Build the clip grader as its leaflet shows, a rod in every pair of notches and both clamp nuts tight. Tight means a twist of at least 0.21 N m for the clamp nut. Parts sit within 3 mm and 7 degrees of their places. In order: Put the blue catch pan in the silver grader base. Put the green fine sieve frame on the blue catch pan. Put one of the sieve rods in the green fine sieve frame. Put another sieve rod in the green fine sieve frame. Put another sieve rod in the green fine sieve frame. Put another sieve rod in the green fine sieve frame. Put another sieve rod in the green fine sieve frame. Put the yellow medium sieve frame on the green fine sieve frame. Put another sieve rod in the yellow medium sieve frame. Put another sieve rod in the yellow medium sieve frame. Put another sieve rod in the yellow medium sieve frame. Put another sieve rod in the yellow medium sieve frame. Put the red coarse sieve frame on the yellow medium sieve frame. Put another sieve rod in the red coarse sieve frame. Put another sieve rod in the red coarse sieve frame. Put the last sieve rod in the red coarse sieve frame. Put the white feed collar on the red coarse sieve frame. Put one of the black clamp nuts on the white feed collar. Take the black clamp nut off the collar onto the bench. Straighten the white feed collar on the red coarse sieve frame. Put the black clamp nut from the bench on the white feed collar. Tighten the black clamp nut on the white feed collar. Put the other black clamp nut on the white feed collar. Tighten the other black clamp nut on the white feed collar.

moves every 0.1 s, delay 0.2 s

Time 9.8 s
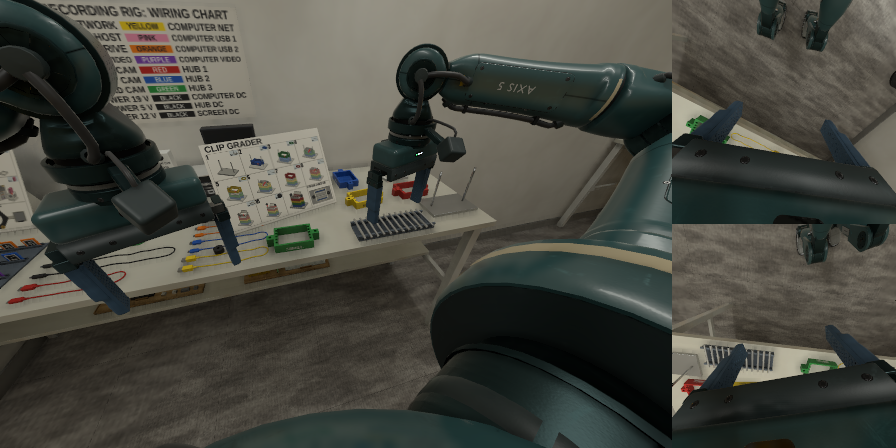C538 R527560342501600501418501442110e598515316 L451557297501600500419501442110e396522254 E464537

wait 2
R502501501500501500500
R504503503500503501500
R506505506500505502500e505508498
R508506508499506502500e508509496
R510509509499507502500e508514497
R510512509499508503500e508519498
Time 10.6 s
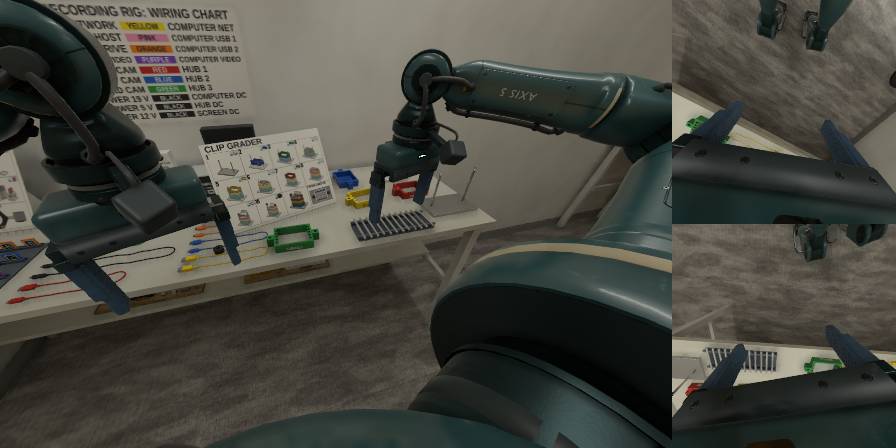C538 R529562345499600501415499448110e600518315 L451557297501600500419501442110e395522254 E464537

R509515510498508504500e508521498
R508517510498508503500e507525500
R505520509498508503500e504527502
R501523508497507503500e502528504
R496524508497505503500e497527508
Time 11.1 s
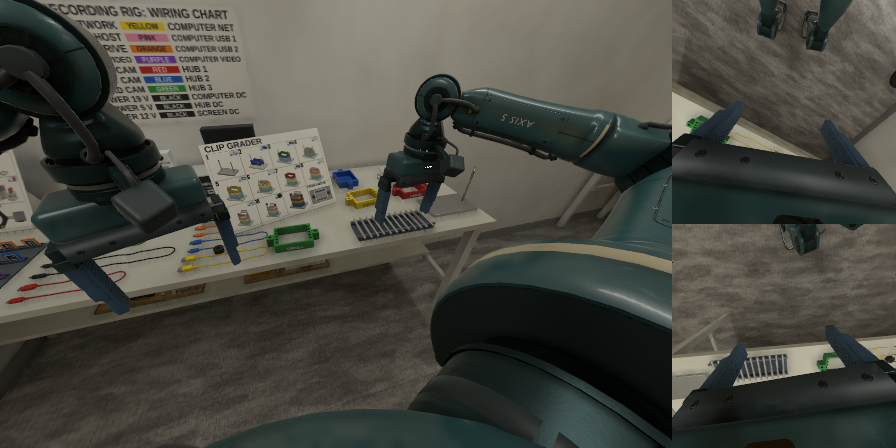C538 R534570350492600498408492462110e604531315 L451556297501600500419501442110e396522254 E464537

R491525507497504502500e493528511
R487524506497503501500e490528513 Le500500500
R483523505e486525515
R478520505499500499500e483521517
R477519504499499498500e480516518
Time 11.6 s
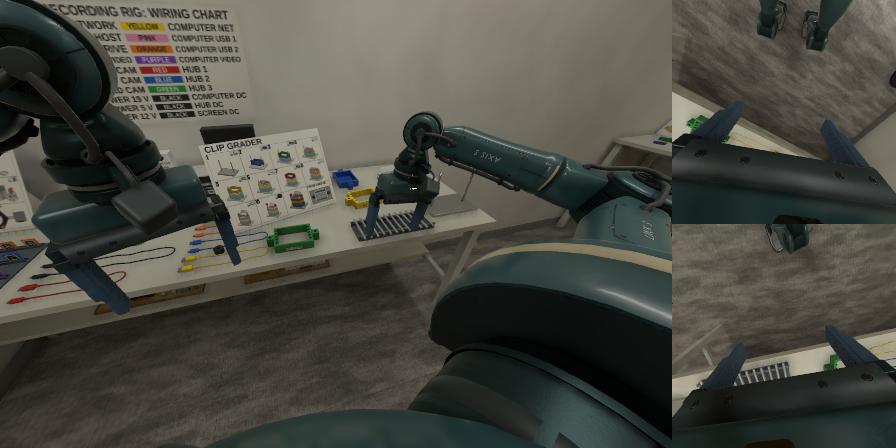C538 R528583354488599493406487468110e600546320 L451557297501600500419501442110e395522254 E464537

R476516504501497498500e479513517
R476513503502497497500e480508516
R477510503503497497500e478504516
R479507503503496496500e481502514
R481506503503497496500e481500513
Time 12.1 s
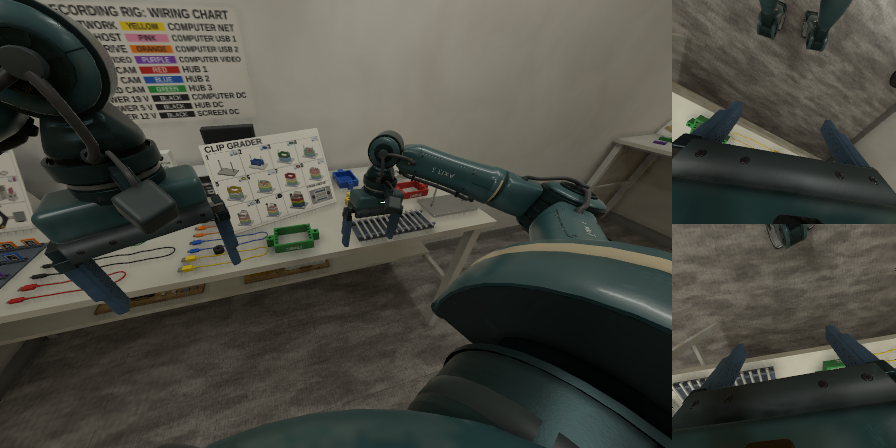C538 R515592356494600494407492464110e589552330 L451556297501600500419501442110e396522254 E464537

R484504503504497497500e485498510
R488502502504497497500e487497508
R491501502503498498500e490497506
R494500502502499499500e493498504
R497500501e496500502
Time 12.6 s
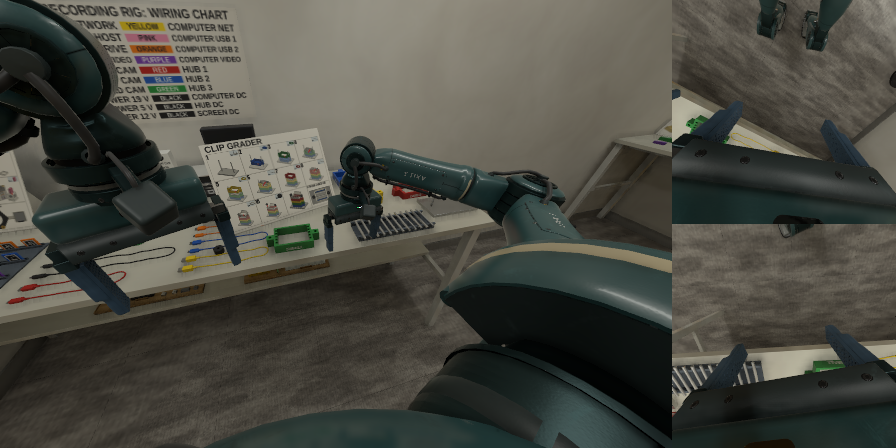C538 R507594357500600500409500459110e580551336 L451557297501600500419501442110e396522254 E464537

Re498499501
hold
R500500500500500500500
hold
L497501497500499500500
L491503489500495500500e490493486
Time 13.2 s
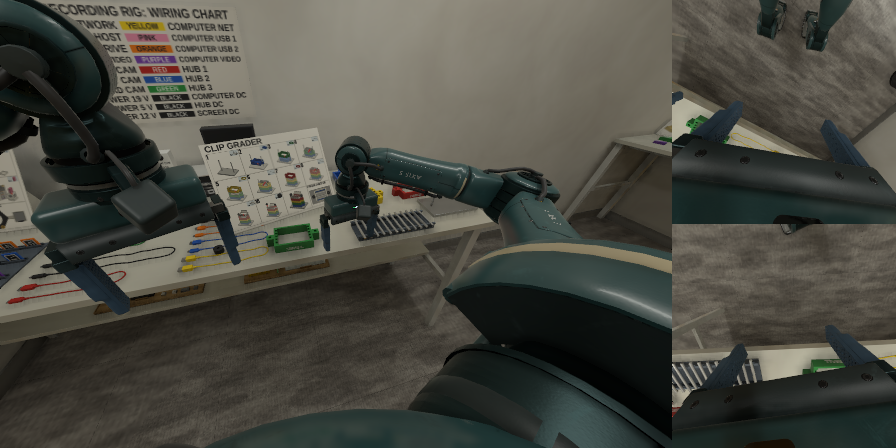C538 R507594358501600501409501459110e579551336 L451556297501600500419501442110e396522254 E464537

L483505479500491500500e482485472
L474507469500487500500e476484460
L468509464500484500500e472495454
L465509461500482500500e472505451
L464509460499482500500e475510450
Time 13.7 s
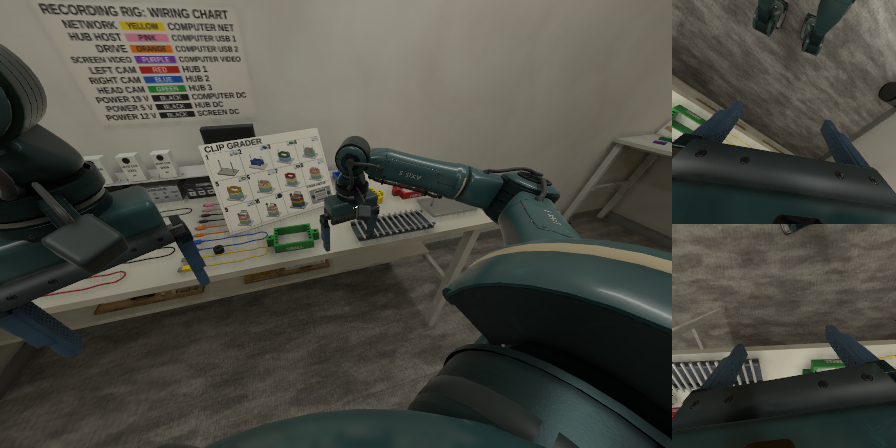C538 R507594358501600501409501459110e579551336 L440560284500600501431501427110e385518238 E464537

L463510459499483500500e478512445
L463511459499483500500e482514441
L463510459499482500500e488515440
L463510460499482500500e493517438
L464512459500483500500e500519437
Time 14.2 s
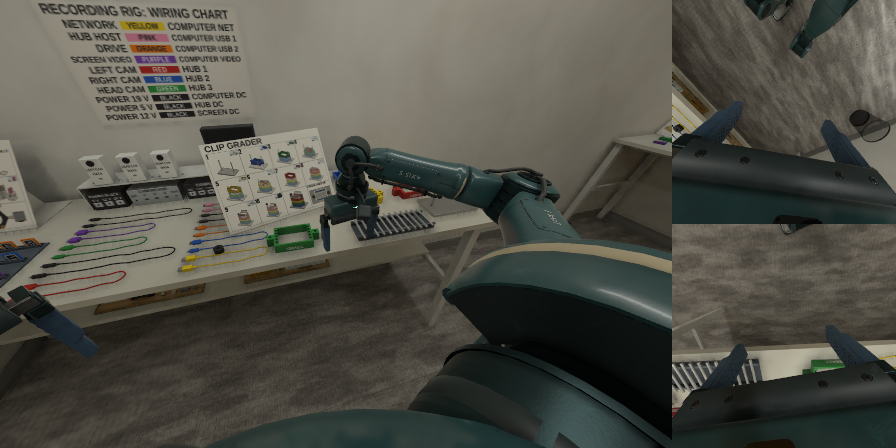C538 R507594358501600501409501459110e579551336 L421565261501600501459501409110e374524207 E464537

L466513459500483501500e506519437
L468511458499483501500
L470510457499482500500
L471511457500482500500
L471512456500482500500
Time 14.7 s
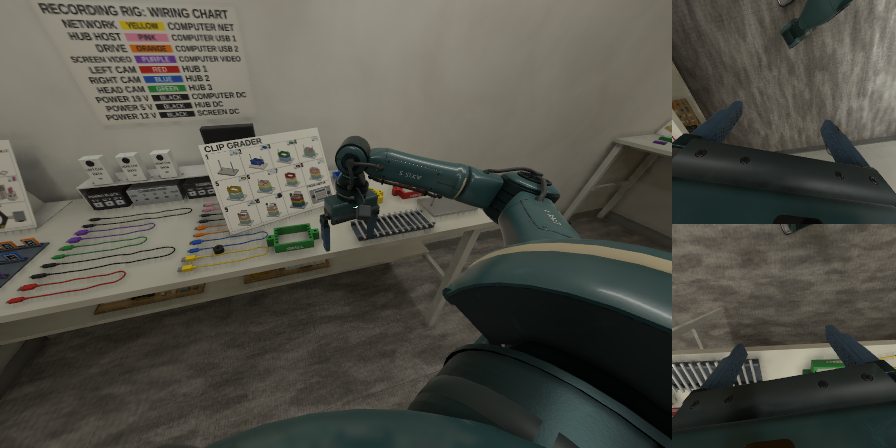C538 R507594358501600501409501459110e579551336 L403571238501600501492501400110e378535172 E464537

L473513455499483501500
L476514454499483501500
L481515452499483500500
L487517451500483500500e552507457
L494520450500482500500e560493459
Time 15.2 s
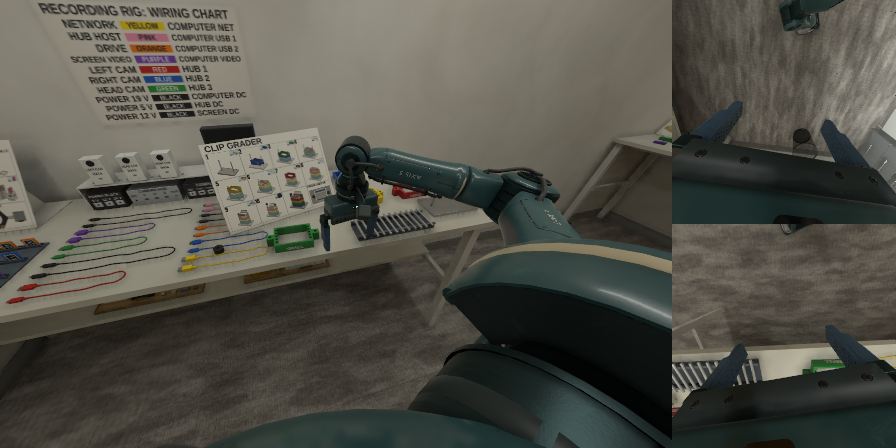C538 R507594358501600501409501459110e579551336 L390579213500600501525501403110e399545143 E464537

L499521450499482500500e562486465
L503521452499484501500
L505519460499486501500
L506514471500489500500
L505507484500494500500
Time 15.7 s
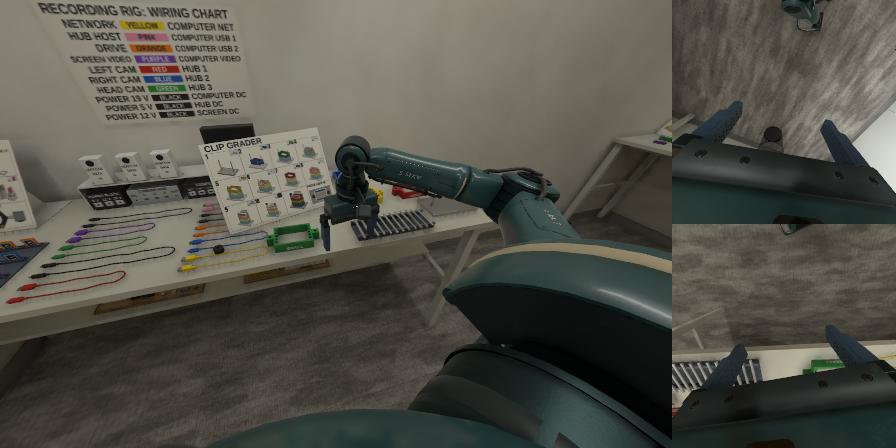C538 R507593358501600501409501459110e579551336 L390590187500600501554501416110e430542126 E464537

L503503493
hold
L500500500
hold
B501499500
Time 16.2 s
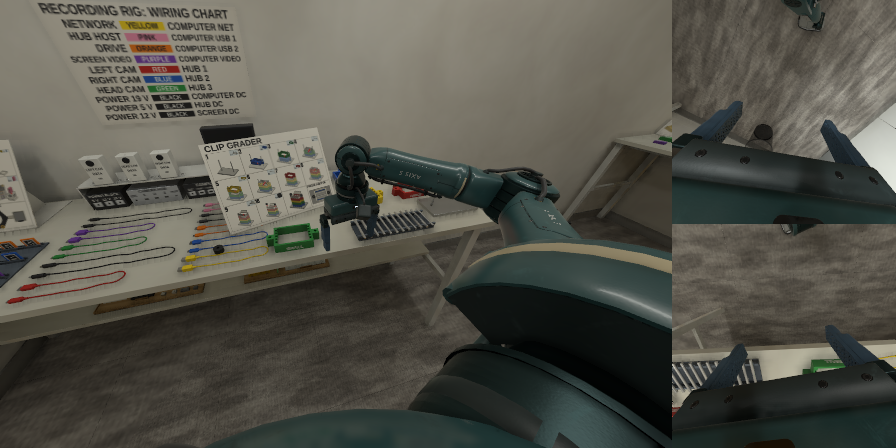C538 R507593358501600501409501459110e579551336 L391592182499600501558501419110e437542125 E464537

B506496499
B513492497
B521487495
B528481494
B535477493
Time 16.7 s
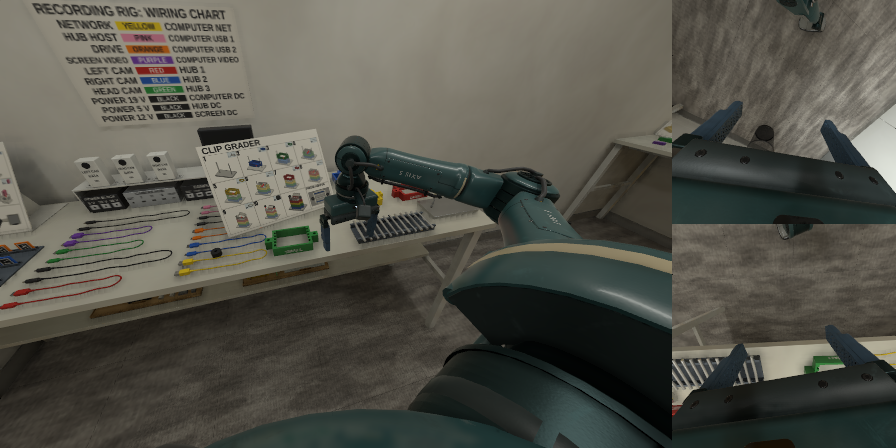C537 R507593358501600501409501459110e579551335 L391592183499600501558501419110e437542123 E464537

B541473491
B546470490
B549467489
B553465488
B555463487
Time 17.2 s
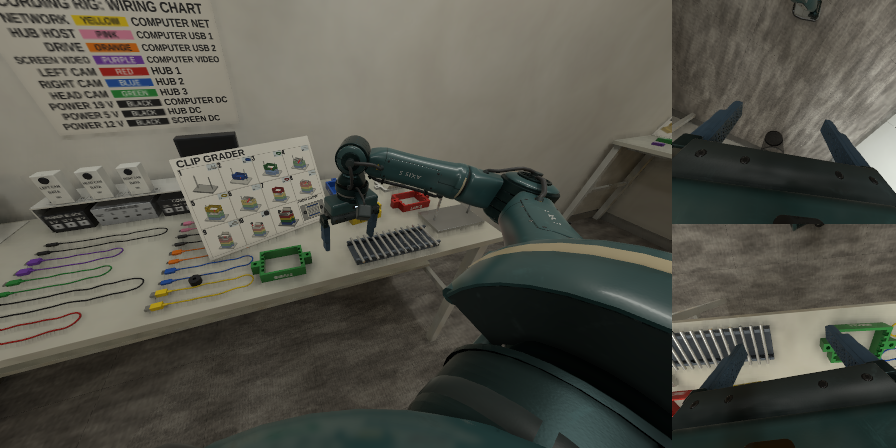C538 R507593358501600501409501459110e579551336 L391592183499600501558501419110e437542125 E464537

B555463488
B555463488
B554464488
B553465488
B550467489
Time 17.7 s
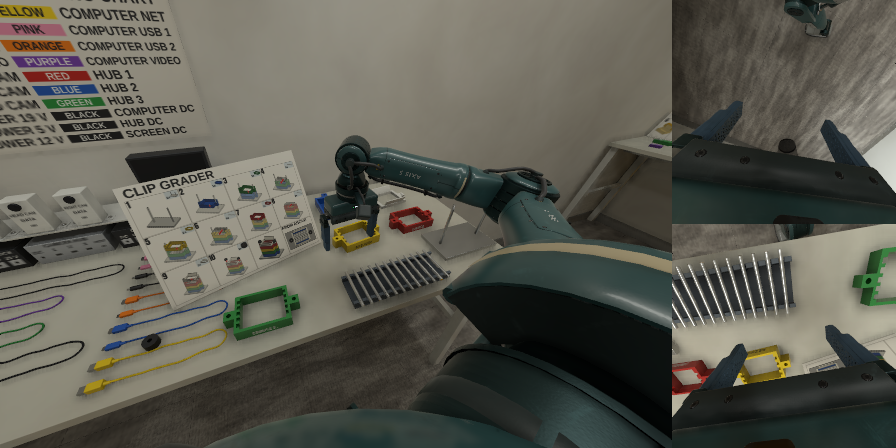C538 R507593358501600501409501459110e579551336 L391592183499600501558501419110e437542125 E464537

B545470490
B540474491
B534478493
B527482494
B521486495
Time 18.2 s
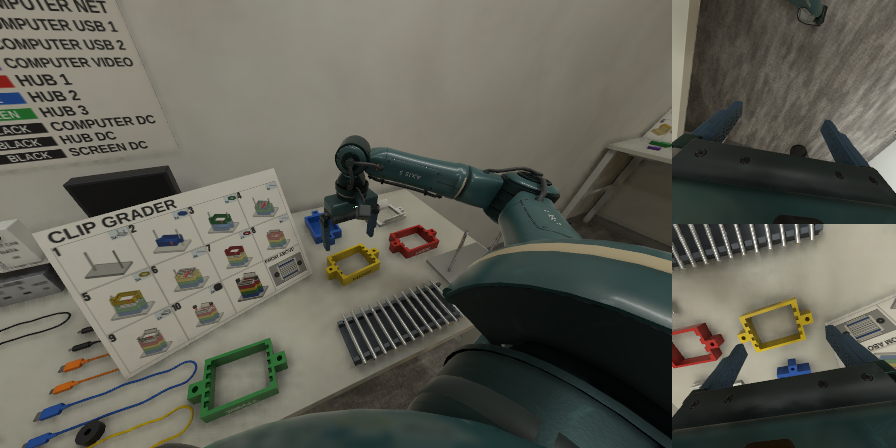C538 R507594358501600501409501459110e579551334 L391592182500600501558501419110e437542123 E464537

B513491497
B506496499
hold
hold
hold
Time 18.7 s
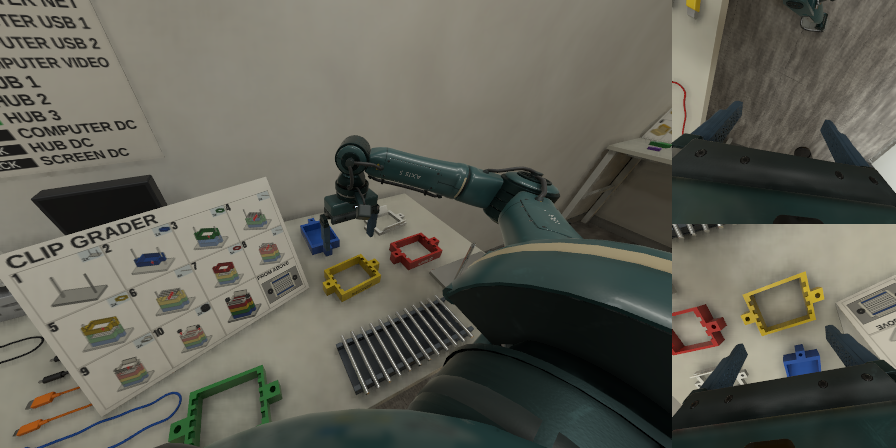C538 R507593358501600501409501459110e579551336 L391592183499600501558501419110e437542125 E464537

hold
hold
hold
R500496500e500496500 L500496500e500496500
R500489500e500489500 L500489500e500489500
R500481500e500482500 L500481500e500482500
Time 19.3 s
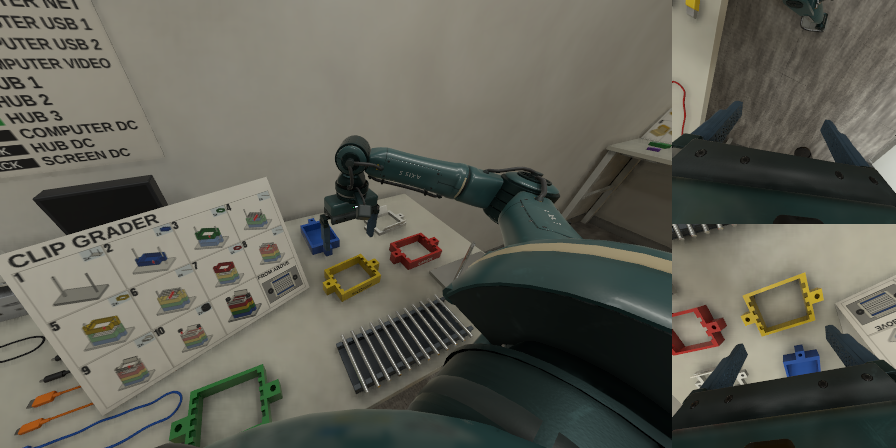C538 R507593358501600501409501459110e579551336 L391592183499600501558501419110e437542125 E464537

R500475500e500478500 L500476500e500478500
R500474500e499477500 L500474500e499477500
R500475500e500477500 L500475500e500477500
R500478500e500477500 L500477500e500477500
R500478500e500477500 L500478500e500477500
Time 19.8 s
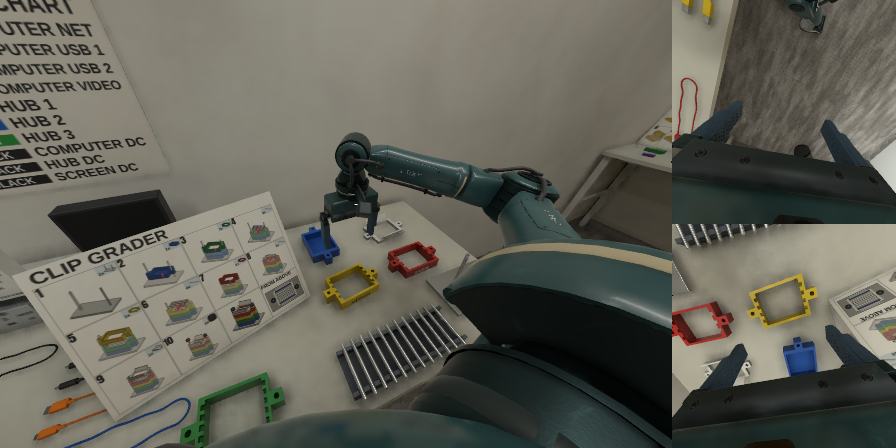C538 R507592358501600501409501459110e579552336 L391591183499600501558501419110e436543125 E464537

R500481500e500478500 L500481500e500478500
R500487500e501483499 L500488500e500482500
Re502493499 L500495500
hold
hold
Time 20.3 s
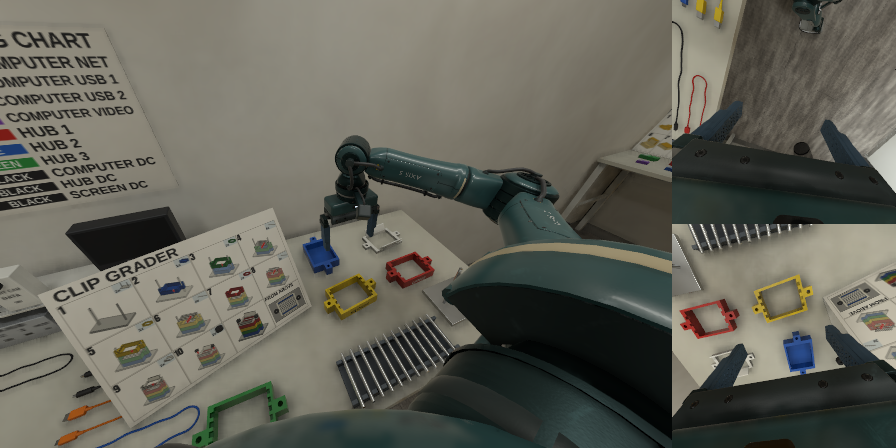C538 R507594358501600501409501459110e579551336 L391593183499600501558501419110e437542125 E464537

hold
hold
R496505507
R491512515
R485520524
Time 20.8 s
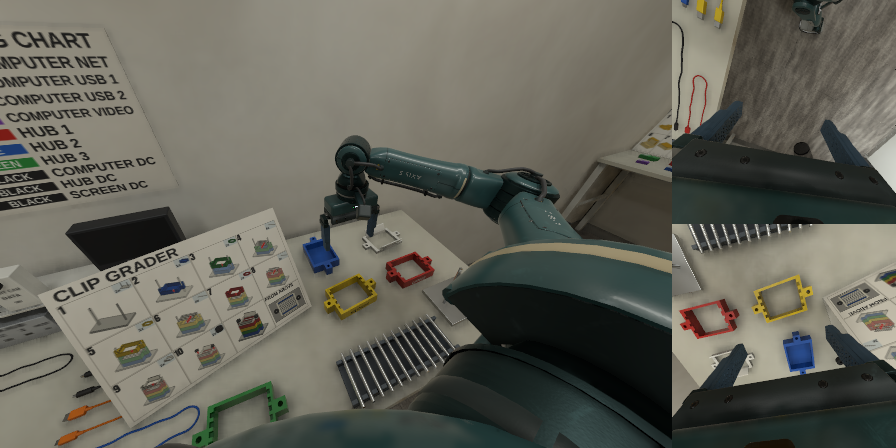C538 R506594359501600501409501459110e578551337 L391592183499600501558501419110e436542125 E464537

R482524532
R479528535500501500500
R478529535
R478530533
R479531532
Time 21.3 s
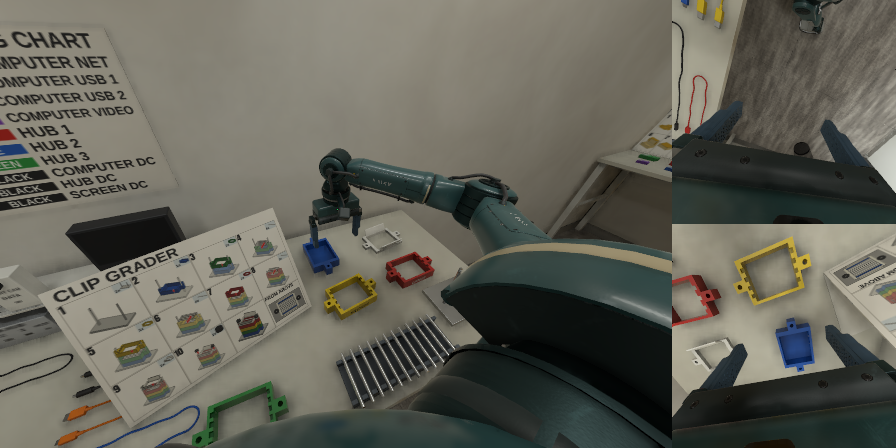C538 R496608375501600500409501459110e564557341 L391592183499600501558501419110e437542125 E464537

R482533527
R486533520501501500500
R492526512
R496517505
R499509501
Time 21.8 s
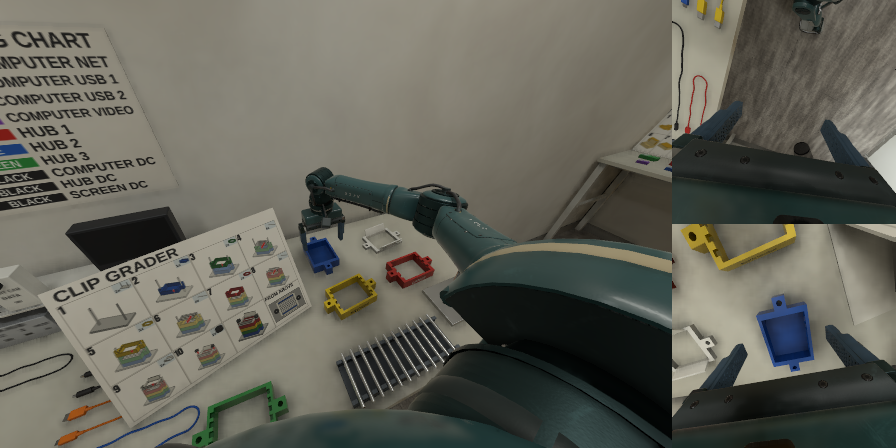C538 R488625388501600500408501460110e549563342 L391592183499600501558501419110e437542125 E464537

hold
hold
hold
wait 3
R500510501
R500520502500499500500
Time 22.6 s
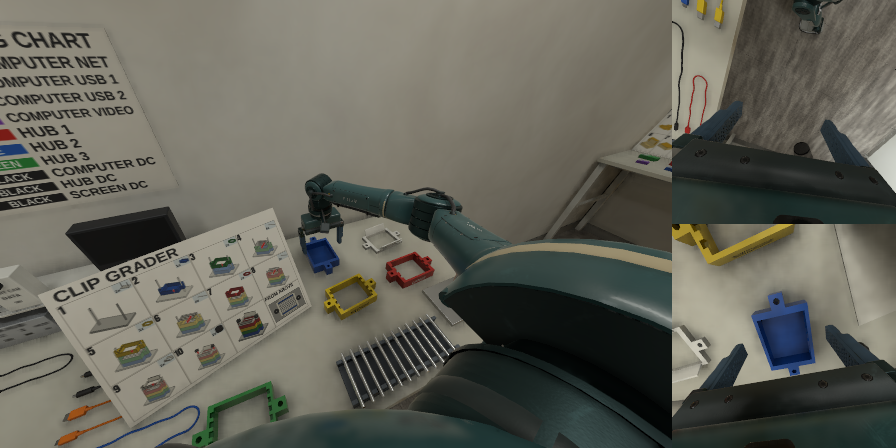C538 R487627388501600501408501460110e548564342 L391592183499600501558501419110e437542125 E464537

R500528501
R501529501
R501524500
R500515500
R500508500
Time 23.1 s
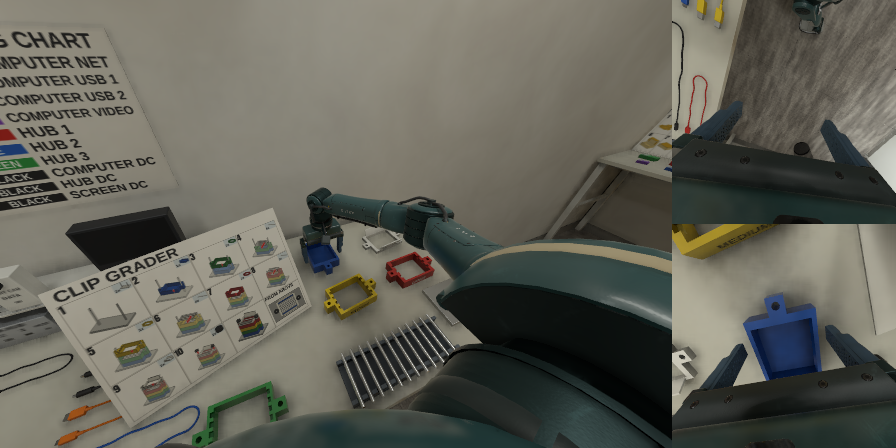C538 R488640389501600501409501460110e545569341 L391592183499600501558501419110e437542125 E464537

hold
hold
R500500500500500500465
hold
hold
hold
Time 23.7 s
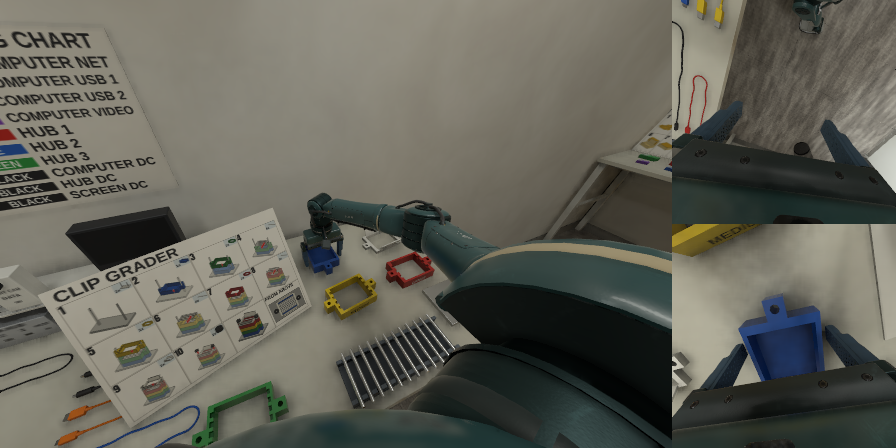C538 R488642389501600501409502459101e545570340 L391592183499600501558501419110e437542125 E464537

hold
hold
R499498500
R499492500
R499485500
R501479500
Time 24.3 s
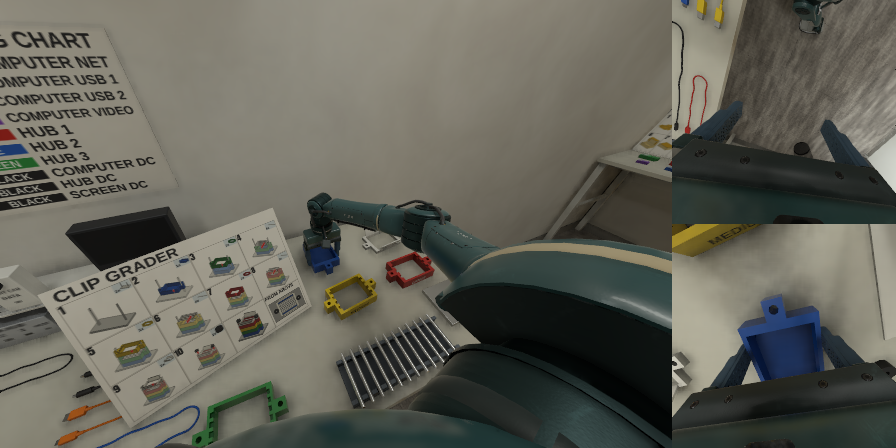C538 R487640389501600501409502459091e545569341 L391592183499600501558501419110e437542125 E464537

R501475500
R501478500
R501485500
R501493500
hold
